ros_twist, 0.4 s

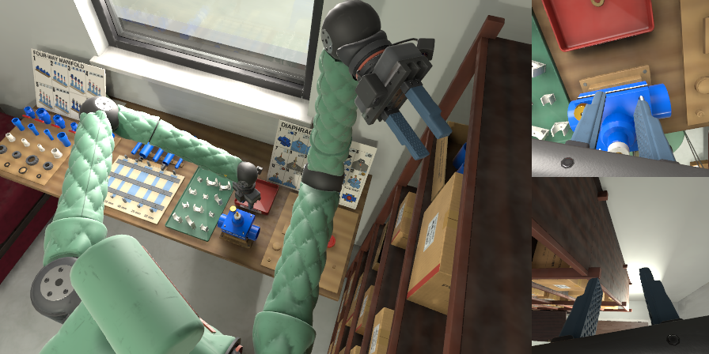R 424 -306 1091, -63 -76 -13, 4 -20 98, 40. L 682 133 154, 0 0 -100, -35 -94 0, 31. Base. Camera 46 -250 1482, 49 23 -84, 44 -90 1

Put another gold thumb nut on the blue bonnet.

right_twist: {linear: {x: -0.002, y: -0.001, z: 0.000}, angular: {x: 0.00, y: 0.00, z: 0.00}}
right_gripper: {position: 0.040}
left_twist: {linear: {x: -0.011, y: -0.235, z: -0.064}, angular: {x: 0.01, y: -0.02, z: 1.73}}
left_gripper: {position: 0.038}
cmd_vel: {linear: {x: 0.000, y: 0.000}, angular: {z: 0.000}}
